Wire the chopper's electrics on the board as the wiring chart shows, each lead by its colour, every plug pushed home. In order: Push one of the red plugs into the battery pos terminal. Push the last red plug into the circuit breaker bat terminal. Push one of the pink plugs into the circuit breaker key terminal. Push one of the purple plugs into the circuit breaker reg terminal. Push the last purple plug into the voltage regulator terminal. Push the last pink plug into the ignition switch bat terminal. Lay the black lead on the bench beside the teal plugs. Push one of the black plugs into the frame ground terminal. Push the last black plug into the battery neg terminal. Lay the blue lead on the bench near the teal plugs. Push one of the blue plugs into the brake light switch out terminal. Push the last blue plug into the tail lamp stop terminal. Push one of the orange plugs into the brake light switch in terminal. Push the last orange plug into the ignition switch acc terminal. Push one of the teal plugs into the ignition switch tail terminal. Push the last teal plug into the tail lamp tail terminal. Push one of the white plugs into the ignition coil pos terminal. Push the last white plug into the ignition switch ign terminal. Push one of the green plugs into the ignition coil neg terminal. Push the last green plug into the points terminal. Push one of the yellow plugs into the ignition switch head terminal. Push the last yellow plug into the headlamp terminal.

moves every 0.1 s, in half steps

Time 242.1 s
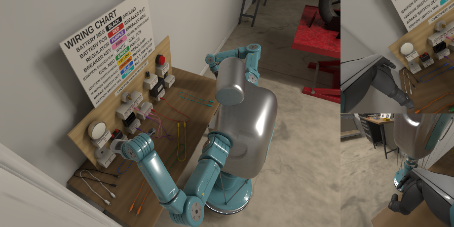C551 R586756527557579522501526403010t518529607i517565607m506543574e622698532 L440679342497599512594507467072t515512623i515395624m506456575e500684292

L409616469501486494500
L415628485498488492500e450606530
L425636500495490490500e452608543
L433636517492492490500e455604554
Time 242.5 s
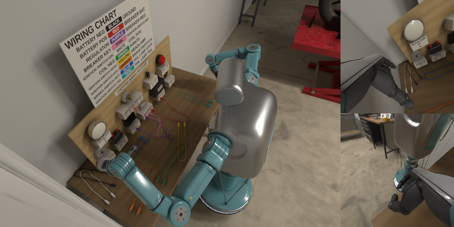C551 R586756527557579522501526403010t518529607i517565607m506543574e623698532 L422706338502599512597501475072t515512623i515395624m506456575e490707298

L445632532492494490500e462596561
L456628544490496489500e468590567
L466620554487498490500e473580570
L476606561489502491500e479570572
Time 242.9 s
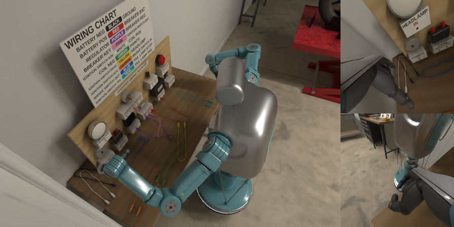C551 R586756527557579522501526403010t518529607i517565607m506543574e622697532 L413733347510599506597491478072t515512623i515395624m506456575e483726312

L486590564488504493500e484560568
L492576561490504494500e489550564
L497562554492504495500e491540556
L499546547492504497500
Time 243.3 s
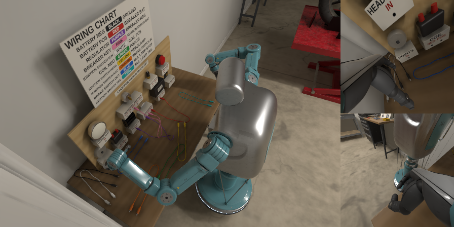C551 R586756527557579522501526403010t518529607i517565607m506543574e622698532 L411748358515599500596485477072t515512623i515395624m506456575e480737325

L501534536494502499500e498522534
L500520523497502498500
L500510512
hold
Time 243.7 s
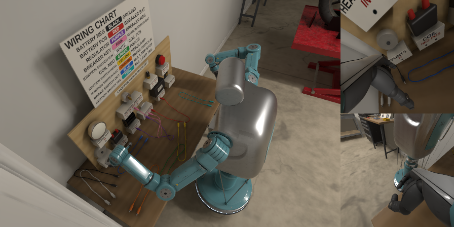C551 R586756527557579522501526403010t518529607i517565607m506543574e622698532 L411754364517598495595482475072t515512623i515395624m506456575e479739330

hold
hold
hold
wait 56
L498502499499506502500t500499500i500504501
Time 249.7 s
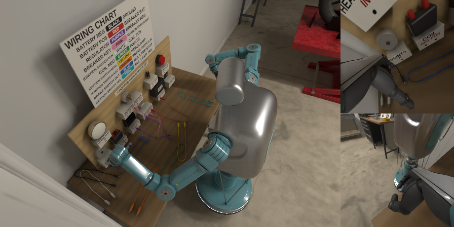C551 R586756527557579522501526403010t518529607i517565607m506543574e622698532 L411754365517598495595483475072t515512623i515395624m506456575e479739330

L498504499500512504500t500494502i500512502
L497508498499518506500t500489501i500516498
L496510500497524508500t500486500i500514494
L496510500499530509500t500489497i500511487
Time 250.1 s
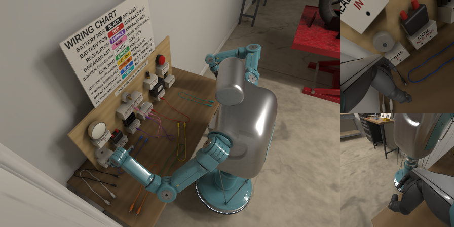C551 R586756527557579522501526403010t518529607i517565607m506543574e622698532 L410756364511599492591487461049t516499624i515414620m506456575e480740328

L494510499501532510500t500491493i501511485
L495512497500532512500t500489486i501510490
L495512497498532511500t500490485i501510495
L496512500498534511500t500489489i501509499
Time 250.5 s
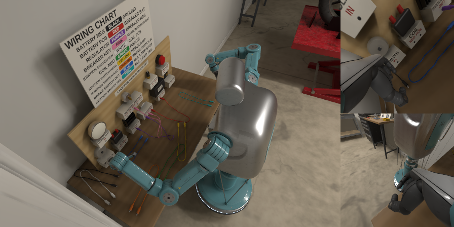C551 R586756527557579522501526403010t518529607i517565607m506543574e622698532 L408759364501599490580493440028t516485609i517428608m506456575e483741325

L494512499499534509500t501489495i501505500
L495512497499534509500t501490499i500505500
L493512496500532512500t500496500i500502499
L494512499500532512500t500496498i501508496m501500497
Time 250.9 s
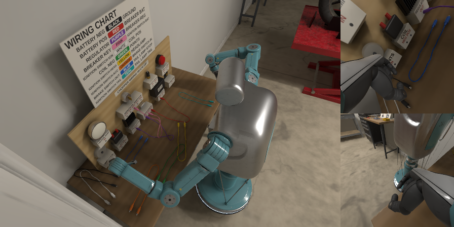C551 R586756527557579522501526403010t518529607i517565607m506543574e622698532 L406761363491599490563498423015t516475607i517433607m506456574e484740323

L496514500498534511500t500502500i500502500m501500500
L494512499498534511500t501498500m500500501
L493514496499534509500t501497501
L494514494499532509500t500497499i500503499m499500500
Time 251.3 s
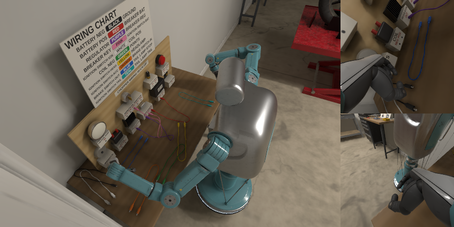C551 R586756527557579522501526403010t518529607i517565607m506543574e622698532 L405764363481598493542501409012t517472607i517435608m506456574e484740322

L493514496500532512500t501491496i502510495m500500497
L495514497500534512500t500499500i500499500m501500500
L497514498498534511500i499496502m500500501
L497514498498534511500
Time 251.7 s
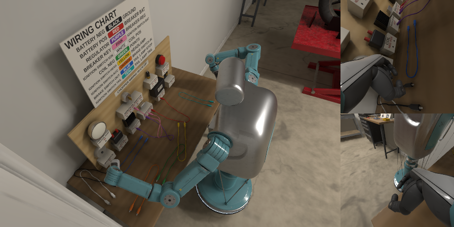C551 R586756527557579522501526403010t518529607i517565607m506543574e622698532 L404767362472596498518503402009t517470606i518436607m506457574e484739322

L495512497498532511500
L495512497499532509500
L495512497499534509500
L493512496498534511500
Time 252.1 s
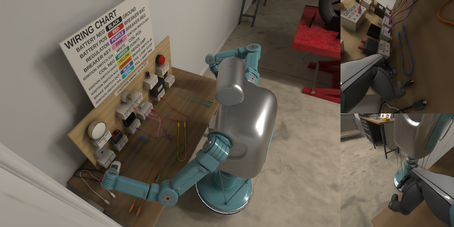C551 R586756527557579522501526403010t518529607i517565607m506543574e622698532 L402769362466594505494503400010t517471606i517435608m506457574e482738323

L493512496498532511500
L495512497499530509500
L497510498499528509500
L497508498499522506500
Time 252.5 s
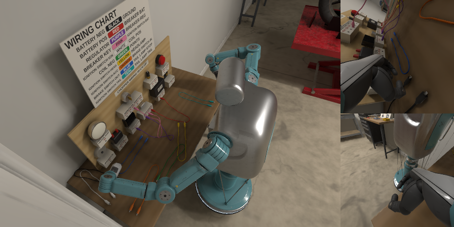C551 R586756527557579522501526403010t518529607i517565607m506543574e622698532 L401771361461591512472501404010t517471606i517435608m506457574e479736326

L497506498500514504500
L498504499501508503500
hold
hold
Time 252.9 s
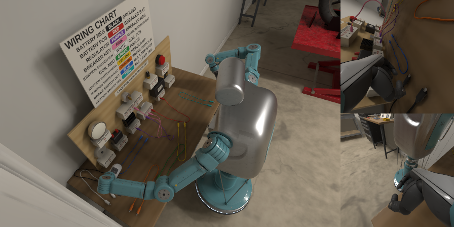C551 R586756527557579522501526403010t518529607i517565607m506543574e622698532 L401772361460591514467501406010t517471606i517435608m506457574e477735327

L497504501498498499500
L496508500
L494514499500496500500
L492518497500494500500
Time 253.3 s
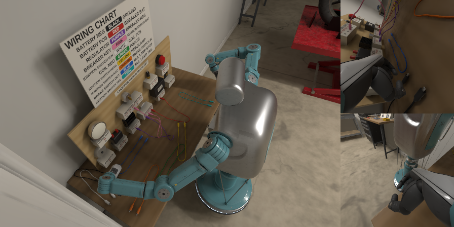C551 R586756527557579522501526403010t518529607i517565607m506543574e622698532 L400774361460591513469500405010t517471606i517435608m506457574e477735328

L492524497500494500500
L493524500499494502500
L497524501
L502522501500498500500
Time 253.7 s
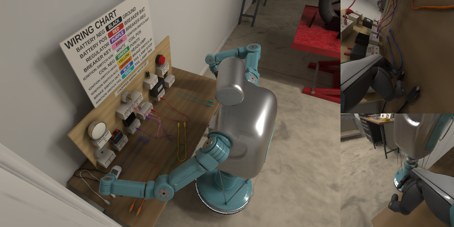C551 R586756527557579522501526403010t518529607i517565607m506543574e622698532 L398779361459591511472500404010t517471606i517435608m506457574e478736329

L502520501
L500514500
hold
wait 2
Lt500495500i500504501
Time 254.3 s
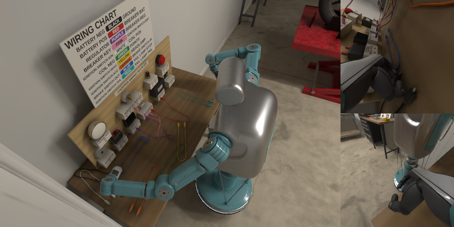C551 R586756527557579522501526403010t518529607i517565607m506543574e622698532 L399781361459591512473500404010t517471606i518435607m506457574e478737329

hold
Li500504500
Li501505500
L499506497
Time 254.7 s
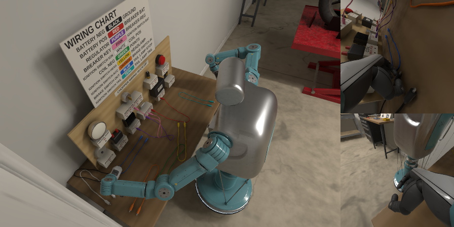C551 R586756527557579522501526403010t518529607i517565607m506543574e622698532 L399781361459591512473500404003t517466606i518439607m506457574e478737329

Lt500499500i500504500
Lt501502500i499500500
Lt501499499i501503499m500500499
Lt501496498i501505498m500500497
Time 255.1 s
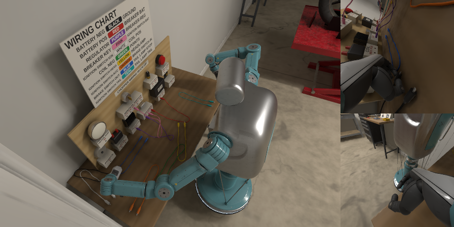C551 R586756527557579522501526403010t518529607i517565607m506543574e622698532 L398781361459591512473500404003t518466606i518440607m506457574e478737330

Lt501494497i501507497
Lm500500497
Lm500500497
Lt500495498m500500497
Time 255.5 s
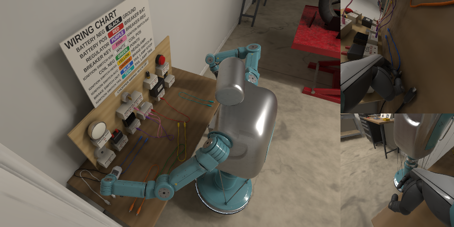C551 R586756527557579522501526403010t518529607i517565607m506543574e622698532 L399781361459591512473500404001t518465605i518441607m506457570e478737330

L502498497m500500497
L505488496i501507498m500500497
L514474492500502500500i501506498m500500497
L527460486500504500500t500498499i501504499m500500497
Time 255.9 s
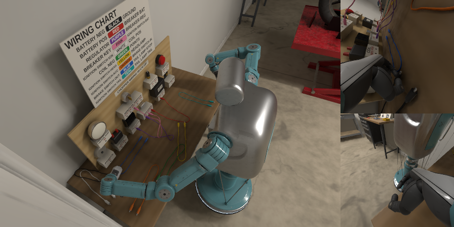C551 R586756527557579522501526403010t518529607i517565607m506543574e622698532 L400779360460591512472500404001t518465605i518442608m506457566e479737327

L544460478500506500500i500503499m500499498
L559462473500506500500
L566466473500506500500t500497499
L565464475500506500500t500496499i501504498
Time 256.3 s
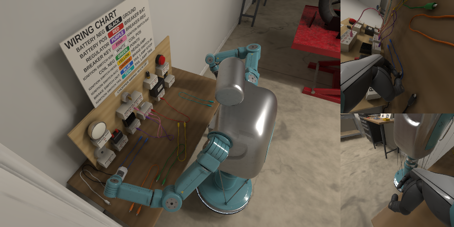C551 R586756527557579522501526403010t518529607i517565607m506543574e622698532 L411770355459591513469499405002t518465606i518442608m506456564e487739316

L560462476501506498500t500495498i501505497m500499499
L558458479501506498500i501506497
L560456483501506498500t501494497e535502470
L561456486501506498500
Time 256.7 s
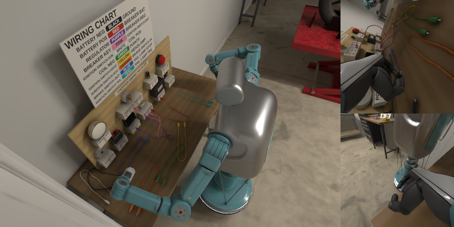C551 R586756527557579522501526403010t518529607i517565607m506543574e622698532 L424761351460590515465500406002t518465606i518442608m506455563e496738307

L561456486501506498500t501493497i501507497
L562452484500506500500
L560448488500506500500
L552442492501506498500
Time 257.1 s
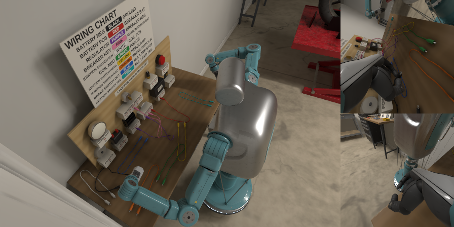C551 R586756527557579522501526403010t518529607i517565607m506543574e622698532 L437751348460590516461499408002t518465606i518442608m506455563e503739302

L545438495501506498500e510472473
L539434498
L533432500499504497500
L528432501e496458481
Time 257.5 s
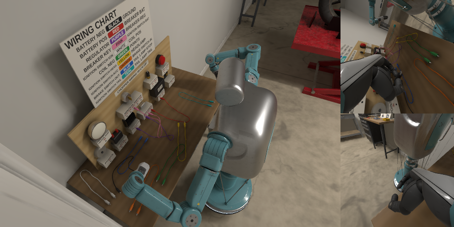C551 R586756527557579522501526403010t518529607i517565607m506543574e623698532 L446737348461591518458500409002t518465606i518442608m506455563e504733298

L525432501501504498500e496450476
L524428503t500494498i501506497
L521426504500502500500t500496499i501504498
L517422506500502500500t500497499i501503498m500500501
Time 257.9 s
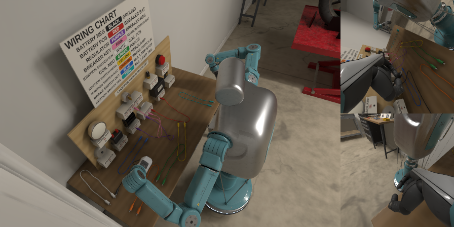C551 R586756527557579522501526403010t518529607i517565607m506543574e622698532 L451722348462591518456500410002t518465606i518442608m506455563e501724295

L516424508500504500500m500501501
L515424510m500501502
L514426511
L512426515
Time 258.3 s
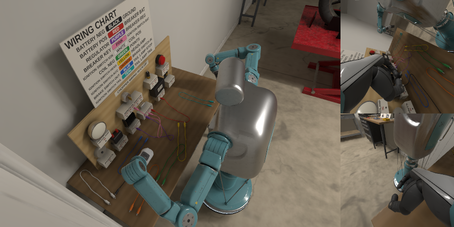C551 R586756527557579522501526403010t518529607i517565607m506543574e622698532 L455706350462591519455500411002t518465606i519442608m506456565e497712293

L511426516500502500500
L510426518
L509426520
L511426521
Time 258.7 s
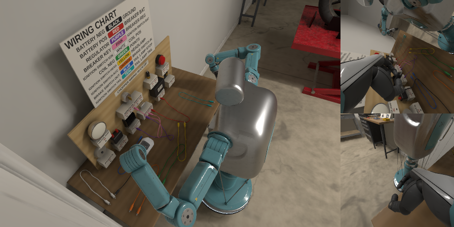C551 R586756527557579522501526403010t518529607i517565607m506543574e622698532 L457690354463591519454499411002t518465606i519442608m506456565e496696293

L512426522
L512426522
L512430522
L510436525
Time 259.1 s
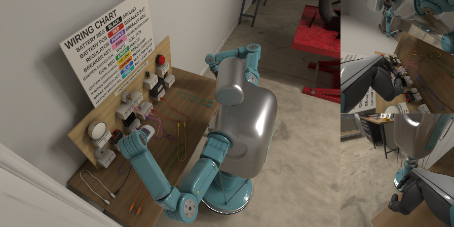C551 R586756527557579522501526403010t518529607i517565607m506543574e622698532 L459674359463591519454499411002t518465606i519442608m506456565e497679295

L507448523
L501460517e498466515
L499476509
L500490504
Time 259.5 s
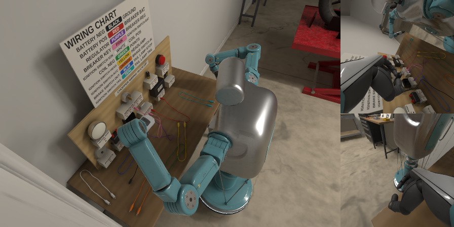C551 R586756527557579522501526403010t518529607i517565607m506543574e622697532 L460666362463591519454500411002t518465606i519442608m506456565e497671298

L500498500502500501500
L500500500
hold
hold
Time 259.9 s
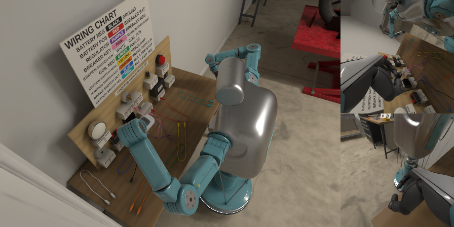C551 R586756527557579522501526403010t518529607i517565607m506543574e622697532 L460665363462591519454500411002t518465606i519442608m506456565e497671298

hold
hold
hold
hold
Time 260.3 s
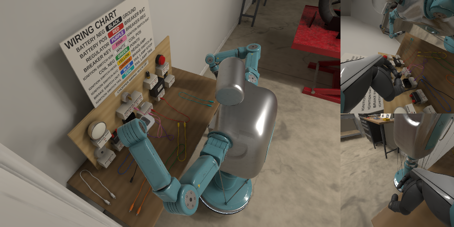C551 R586756527557579522501526403010t518529607i517565607m506543574e622697532 L460665363462591519454500411002t518465606i519442608m506456565e497671298

hold
Le514488497
Le525478494
Le526476495
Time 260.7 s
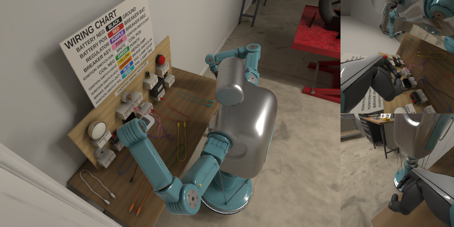C551 R586756527557579522501526403010t518529607i517565607m506543574e622697532 L460665363462591520454500411002t518465606i519442608m506456565e500669297

Le525476497
Le527474498
Le531470500
Le532468501
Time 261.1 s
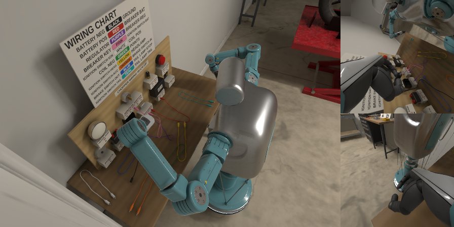C551 R586756527557579522501526403010t518529607i517565607m506543574e622697532 L460665363462591519454500411002t518465606i519442608m506456565e506663297

Le535466505
L501500498503500499500e527478502
L504498498508500498500
L506498494514500497500
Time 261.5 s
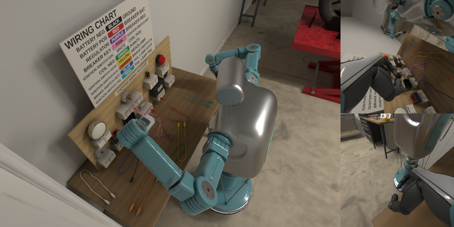C551 R586756527557579522501526403010t518529607i517565607m506543574e622698532 L460665363463590521454502411002t518465606i519442608m506456565e511659297

L507496493521500497500
L510490492528502494500
L511486493530502493500
L510484495533502492500
